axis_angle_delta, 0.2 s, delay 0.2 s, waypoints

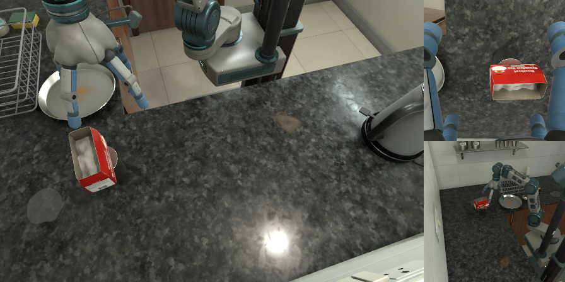R 468 388 1107, 9 8 -99, 59 80 12, 160, tips 0 -93 157, 94 0 157, 0 94 158, -94 0 157. Camera 344 777 1496, -14 -45 -88, -96 29 1

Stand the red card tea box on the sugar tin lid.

done
